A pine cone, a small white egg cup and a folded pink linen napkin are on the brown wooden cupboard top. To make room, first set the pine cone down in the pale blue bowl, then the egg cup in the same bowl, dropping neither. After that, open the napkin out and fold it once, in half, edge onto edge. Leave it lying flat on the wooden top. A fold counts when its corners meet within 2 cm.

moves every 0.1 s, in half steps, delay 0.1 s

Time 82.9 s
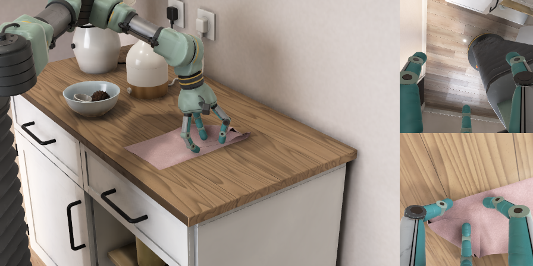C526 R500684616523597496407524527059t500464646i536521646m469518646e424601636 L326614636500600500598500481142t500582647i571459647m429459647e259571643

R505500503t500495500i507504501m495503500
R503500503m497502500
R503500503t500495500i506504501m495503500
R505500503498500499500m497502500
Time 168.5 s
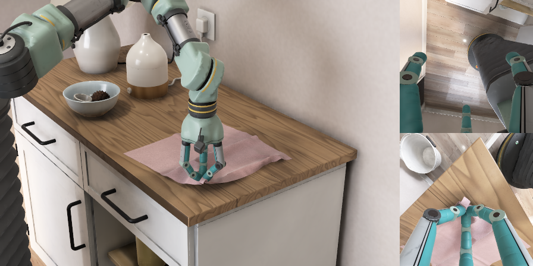C526 R496681564500600500419500559001t500490644i507504644m494503643e464581610 L327614636500600500598500482142t500582647i571459647m429459647e259571643

R504514485
R500506492
hold
hold
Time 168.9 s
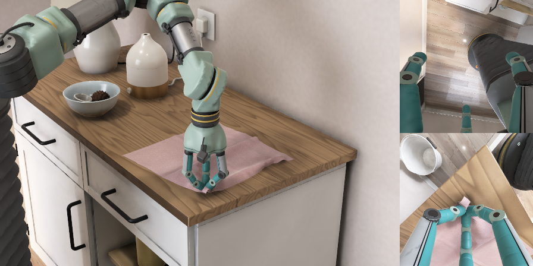C526 R497684562500600500419500559001t500490644i507504644m494503643e466583609 L327614636500600500598500481142t500582647i571459647m429459647e259571643

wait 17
R499498496
R500500494t500510495i488493492m511494493
R498502491t500520488i476486480m523488482
R498502493t500524484i472483474m527485476
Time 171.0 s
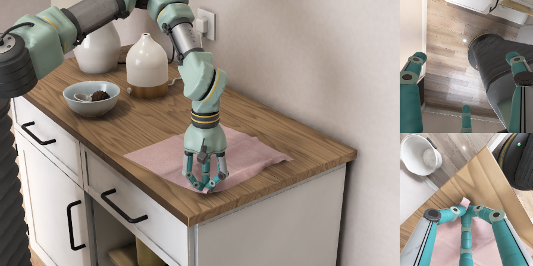C526 R497684561500600500419500558000t500491644i506504643m496501641e466584608 L327614636500600500598500481142t500582647i571459647m429459647e259571643

Rt500515490i480488483m517491486
R499498498t500500499i497497497m500501499
Rt500489503i511505503m487509505
Rt500487503i513506503m484510506
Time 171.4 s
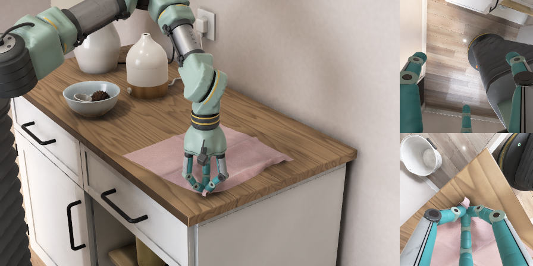C526 R497684561500600500419500558001t500489644i508505644m494502642e467584608 L327614636500600500598500481142t500582647i571459647m429459647e259571643

Ri513506503m487509505
Rt500495501i506503502
Rt500499500
hold
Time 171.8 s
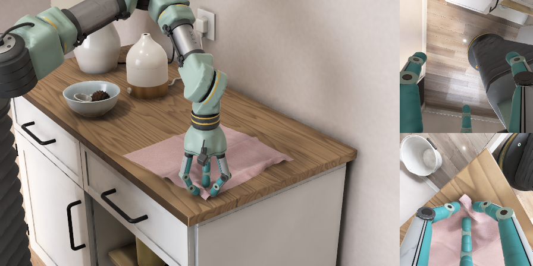C526 R497684561500600500419500558027t500478647i519511647m482511647e467584608 L327614636500600500598500482142t500582647i571459647m429459647e259571643

R499492498
R499484498
R497472495500498500500
R498464493500494500500t500498500i501501500m499501500
R498460491500484500500
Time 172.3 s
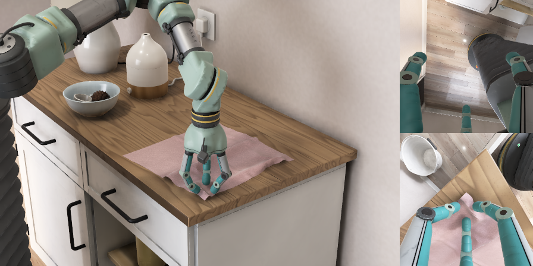C526 R497682561500600500419500558027t500479647i519510647m481511647e466581608 L327614636500600500598500481142t500582647i571459647m429459647e259571643

R500462492500476500500
R500466492500470500500
R500470492500468500500
R500478494500474500500
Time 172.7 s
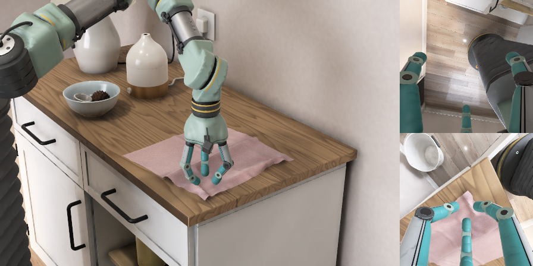C526 R497676559500600500411500546030t500477647i520511647m480512647e465575606 L327614636500600500598500482142t500582647i571459647m429459647e259571643

R499484496500482500500
R499490498500490500500
hold
hold
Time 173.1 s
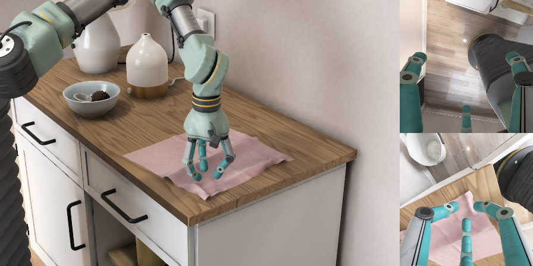C526 R497673559500600500407500536030t500477647i520511647m480512647e465573605 L327614636500600500598500482142t500582647i571459647m429459647e259571643

hold
R499500498499504498500t500499500i502501500m498501500
R501504496497510497500
R503508495495520495500t500499500
R506512493493530494500e494528521
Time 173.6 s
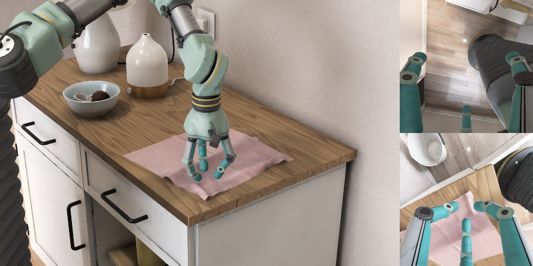C526 R497674559501600499407501537032t500476647i521512647m479512647e464574605 L327614636500600500598500481142t500582647i571459647m429459647e259571643

R508516492492536490500
R508518492492538490500
R509518490493540488500
R508518492493540488500
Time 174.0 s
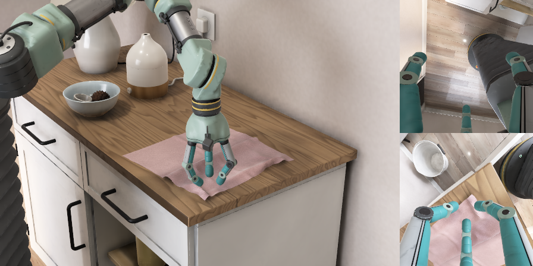C526 R499677557505600493418508557033t500476647i521512647m479513647e463582610 L327614636500600500598500481142t500582647i571459647m429459647e259571643

R508520492493536488500
R506524493494532490500
R504526493496522493500
R502524494497514495500
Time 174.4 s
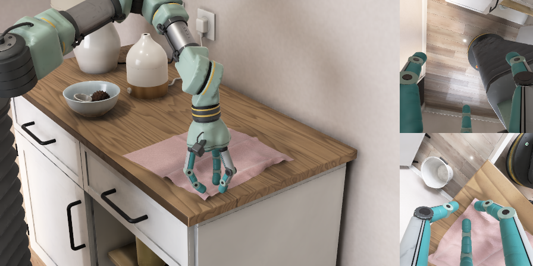C526 R501682556510599488434516573033t500476647i521512647m479513647e462590614 L327614636500600500598500481142t500582647i571459647m429459647e259571643

R501518496499506498500
R499510498
R498506499
hold
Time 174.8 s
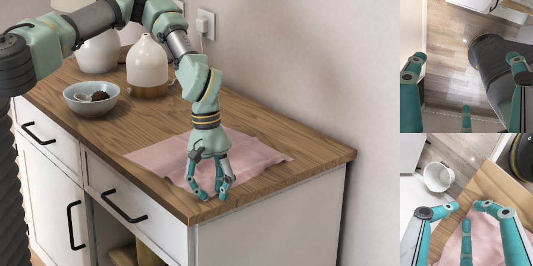C526 R502684556511598486437518576032t500476647i521511646m479512646e462593615 L326614636500600500598500482142t500582647i571459647m429459647e259571643

hold
R498504499i500501500
Rt500504499i495499499m504498499
Rt500507497i492497497m508496497
R496504499t500505498i494498498m506498498
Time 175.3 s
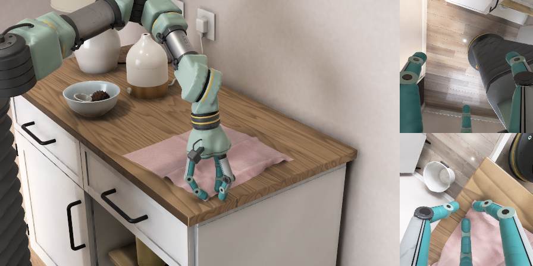C526 R501685556511598486437517576025t500479646i517509645m482510645e462593615 L326614636500600500598500482142t500582647i571459647m429459647e259571643

Rt500504498i495498498m505498498
R496498501t500501500i499500500m501500500
R496498501t500498502i503502503m497502503
R496498501t500499502i501501503m498501503
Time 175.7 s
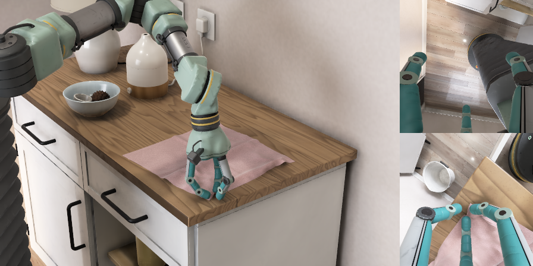C526 R501685556511598486437517576018t500482645i514508644m486508644e462594616 L327614636500600500598500482142t500582647i571459647m429459647e259571643

Rt500501502m499501503
R496500501t500503501i500500502m500501502
R496502501t500504501i499500502m502500502
R496502501t500505500i498500501
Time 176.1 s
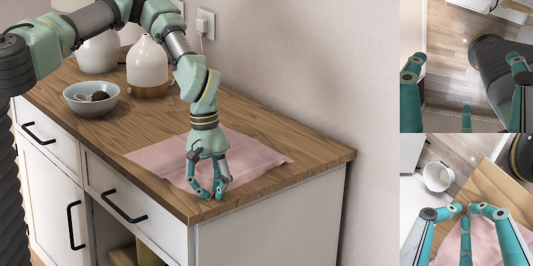C526 R501685556511598486437518576015t500483647i513506645m486506645e461594616 L326614636500600500598500481142t500582647i571459647m429459647e259571643

R496502501t500505500i497500501m503500501
R496504501t500505500i497499501m503500501
R494504500m504500501
Rt500503499i498500500m503500500
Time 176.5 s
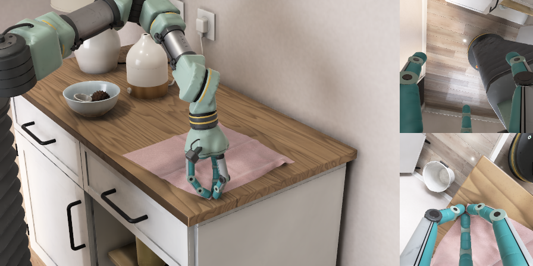C526 R500685557511598486437518576005t500489647i509504646m490504646e461594616 L326614636500600500598500482142t500582647i571459647m429459647e259571643

Rt500506497i494498497m507498497
R496502499t500507496i493498496m507498496
Rt500506497
hold
Rm506498498
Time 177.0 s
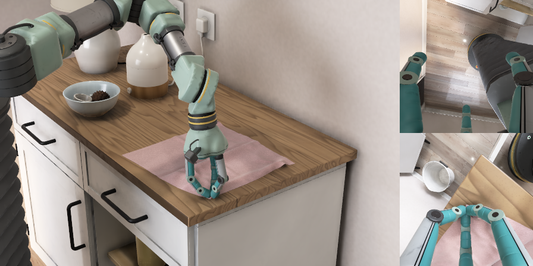C526 R500685557511598486437518576000t500492646i507502645m492503645e461594617 L326614636500600500598500481142t500582647i571459647m429459647e259571643

Ri494498498
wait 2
R496496499504500501500
R496492501505500503500
R493482502511500507500
R493474502512500511500t500505498
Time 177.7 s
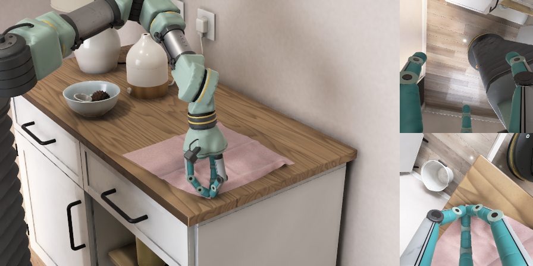C526 R499685557510599488437515576000t500492645i507503645m492503645e461593616 L327614636500600500598500481142t500582647i571459647m429459647e259571643

R491468504515500512500
R491468504515500512500
R491474504514500510500
R493480502508500508500
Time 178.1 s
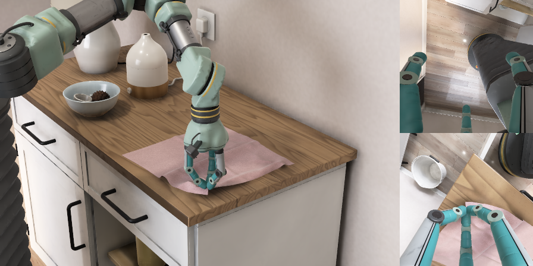C526 R498679559502600498436503577000t500493645i507503645m492504646e465583609 L327614636500600500598500481142t500582647i571459647m429459647e259571643

hold
hold
hold
hold
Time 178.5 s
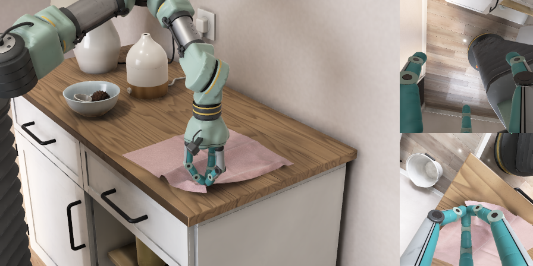C526 R497678559500600499436500577000t500493645i507503645m492504646e465582608 L327614636500600500598500482142t500582647i571459647m429459647e259571643

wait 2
R493488502
R485476511501502498500
R474456522499504498500e456468528
R462442534497506497500e433458542
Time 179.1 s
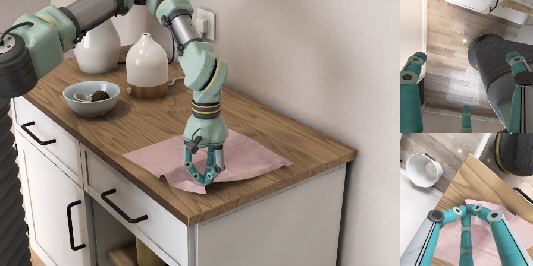C526 R496676560500600499437500577000t500493645i507503645m492504646e462579610 L327614636500600500598500481142t500582647i571459647m429459647e259571643

R451434545493508496500
R443436553491510494500
R439446560489512493500
R435454566490514491500
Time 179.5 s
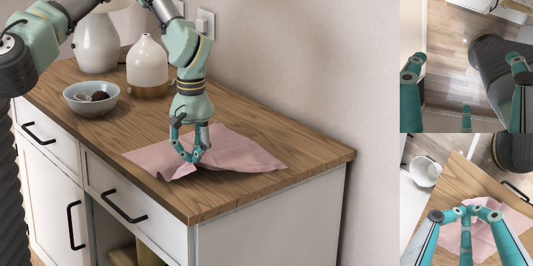C526 R488665569503600495441506581000t500493645i507503645m492504646e445574621 L326614636500600500598500482142t500582647i571459647m429459647e259571643

R432468569490516491500
R432480571490516491500
R431496573490516491500
R431510573488514491500e350560544
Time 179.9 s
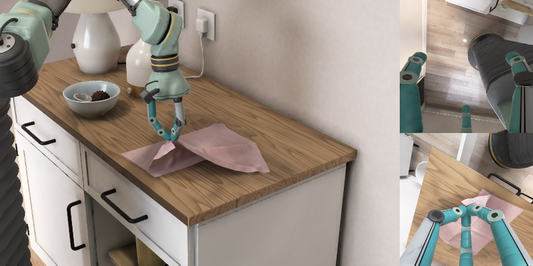C526 R476660581508599488450515585000t500493645i507503645m492504646e419579632 L326614636500600500598500481142t500582647i571459647m429459647e259571643

R432524569488514491500e355570532
R437534566488514491500e366576521
R448538557490512491500e385570511
R456542549492510492500e418520497
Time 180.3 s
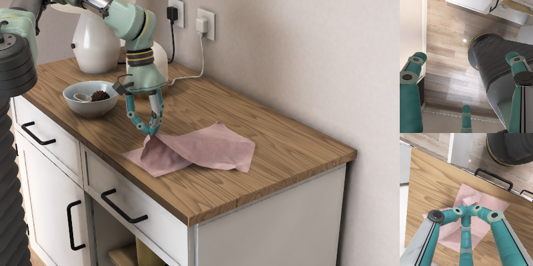C526 R465665594513597479459525588000t500493645i506503645m492504646e395591637 L326614636500600500598500481142t500582647i571459647m429459647e259571643

R462546544492510492500e452460485
R466548545494508492500i494497497e476430481
R469548546494508490500e488446484
R477546541496506493500e491480494
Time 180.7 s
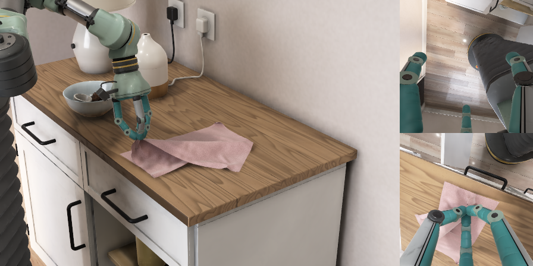C526 R458673602517595473465531588000t500493645i506503645m492504646e388584634 L326614636500600500598500481142t500582647i571459647m429459647e259571643

R485542535496506493500m507497496e494504500
R492536529497506495500t500505498e499516504
R497530520e498518506
R499522512499504498500e501512504
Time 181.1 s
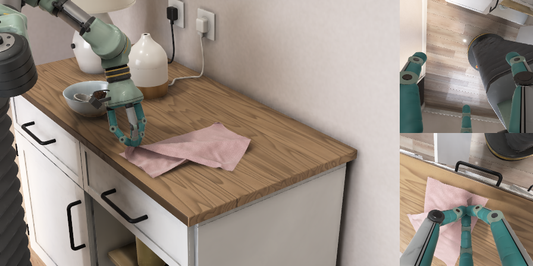C526 R455680608520593470469535588000t500493645i506504645m493504645e388584634 L326614636500600500598500482142t500582647i571459647m429459647e259571643

R498512506e503506503
Ri494496496e504502501
hold
hold
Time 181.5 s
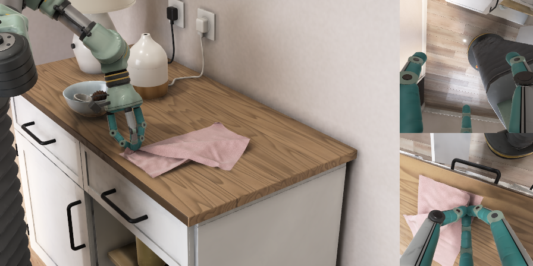C526 R455683610521593469471536589000t500494646i506504645m493504645e388585635 L326614636500600500598500481142t500582647i571459647m429459647e259571643

hold
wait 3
R503500497
hold
hold
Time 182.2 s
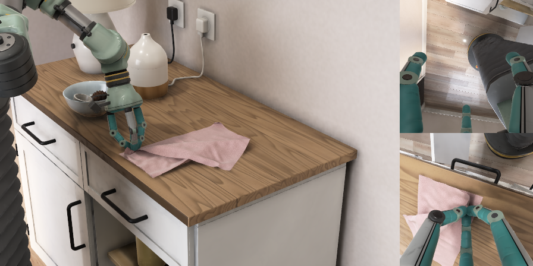C526 R455683610520593469471536589000t500494646i506504645m493504645e388585635 L326614636500600500598500482142t500582647i571459647m429459647e259571643

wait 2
Rt500507496i490494494m510494494
R498500499t500517489i479487483m522487483
R496500501t500526480i468481469m532481469
R493502502t500529478i466480465m534480466
Rm530482469
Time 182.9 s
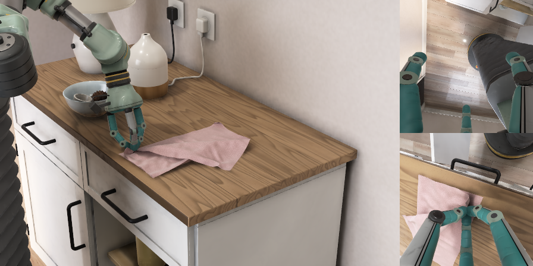C526 R455684610520593469471536589000t500495645i505503645m497502643e388585635 L326614636500600500598500481142t500582647i571459647m429459647e259571643

R496502501t500527479i467481466m529483470
R498500499t500519486i475485477m522487480
Rt500502497i493496494m504497496
Rt500489501i508505501m490505503
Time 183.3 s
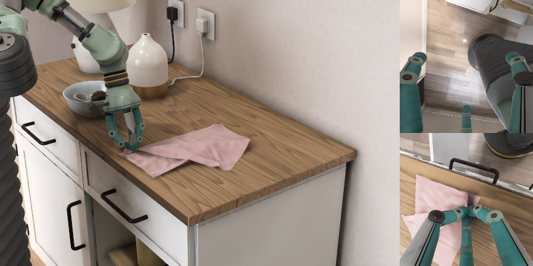C526 R454684611521593469471536589000t500494645i506503645m496503643e387586635 L326614636500600500598500481142t500582647i571459647m429459647e259571643

Rt500489502i510506502m489506504
Rt500491502
hold
Rm498502500
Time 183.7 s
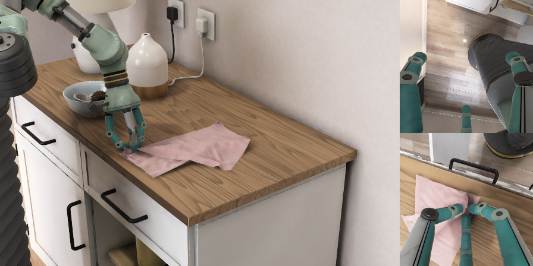C526 R454684611521593469471536589016t500483646i514508646m487507646e387586635 L326614636500600500598500481142t500582647i571459647m429459647e259571643

hold
R499492498502500501500
R499482498503500503500i502502500e507478496
R503468497509498506500i501501500
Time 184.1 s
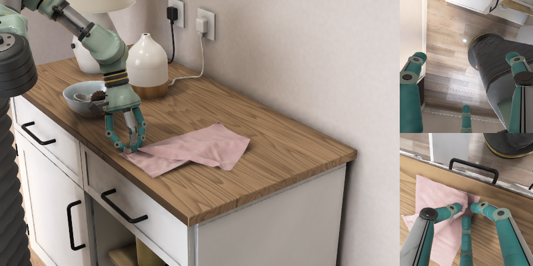C526 R454683611520593470471535589020t500482647i516509647m485509646e387584634 L326614636500600500598500482142t500582647i571459647m429459647e259571643

R515458491514496510500t500496500i503502500m496502500
R542454482519492515500t500493500i506503500m494503500
R570456471522488518500m494503500
R595462461527484524500e688404446
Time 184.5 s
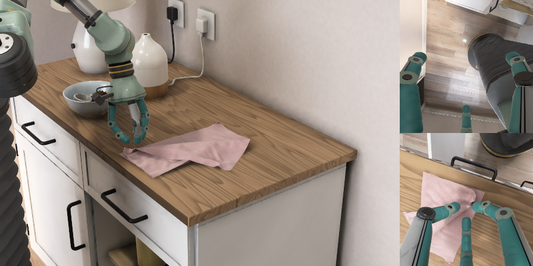C526 R459676609513597480465524590030t500476647i520511647m480511646e401571631 L326614636500600500598500482142t500582647i571459647m429459647e259571643

R610468452529482522500e702410423
R615476449526480519500e695434410
R615484449521480516500e665466413
R612496453514484510500
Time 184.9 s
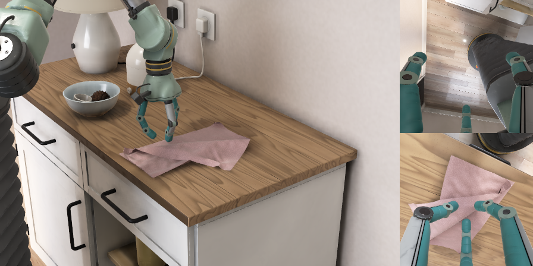C526 R476672602503600495454506588034t500475647i522512647m478512646e429559620 L327614636500600500598500482142t500582647i571459647m429459647e259571643

R611504455507488504500
R608512458502490501500
R601512460501490498500
R581510467501492498500
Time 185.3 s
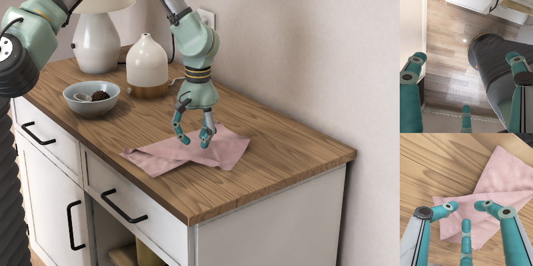C526 R498673594499600500446500584034t500475647i522512647m478512646e454562607 L327614636500600500598500482142t500582647i571459647m429459647e259571643

R556506475501494498500
R528502487
R510498494
hold
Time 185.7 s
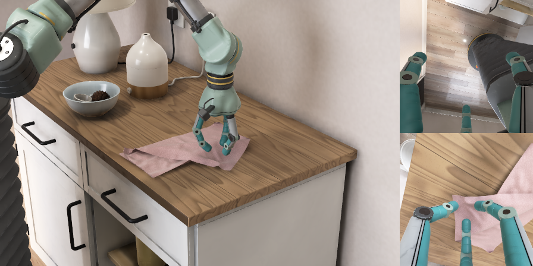C526 R506675591500600500444500583034t500475647i522512647m478512646e459565605 L327614636500600500598500481142t500582647i571459647m429459647e259571643

hold
hold
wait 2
R496496499
R496496501
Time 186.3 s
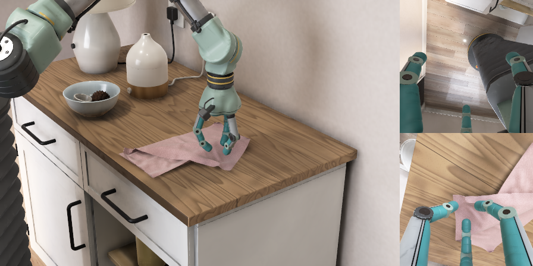C526 R506674591500600500444500583034t500475647i522512647m478512646e459565605 L327614636500600500598500482142t500582647i571459647m429459647e259571643

hold
hold
hold
R499498498505502497500i499500500
R499502498510504494500e512486476
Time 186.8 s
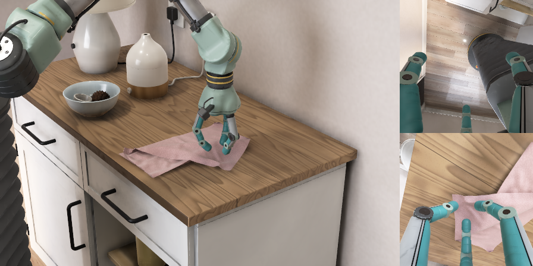C526 R506674591500600500444500583034t500475647i522512647m478512646e459564605 L327614636500600500598500481142t500582647i571459647m429459647e259571643

R501508496520506489500
R503512495527508484500
R508514494532510479500
R505516495534512480500
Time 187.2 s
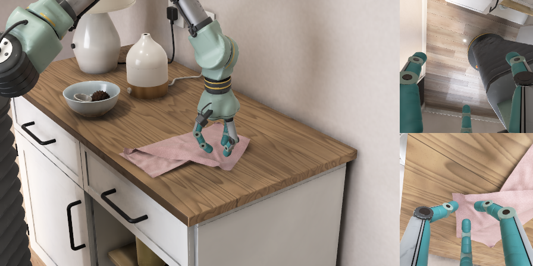C526 R507676591508599512447494584033t500475647i521512647m478512646e466558590 L327614636500600500598500481142t500582647i571459647m429459647e259571643

R501518496531512483500e570490343
R495520497523508490500e549510401
R499520498519506490500e524524479
R501520498515504491500
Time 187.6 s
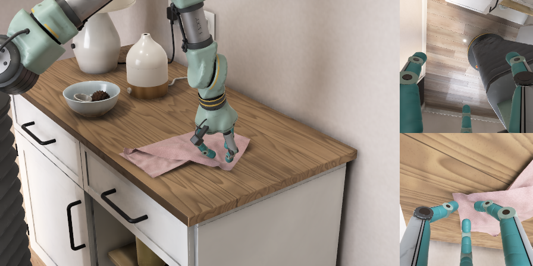C526 R508680591518594529451483586033t500475647i521512647m478512646e476558570 L327614635500600500598500481142t500582647i571459647m429459647e259571643

R503522497510504492500
R501516496
R501510496
R499504498
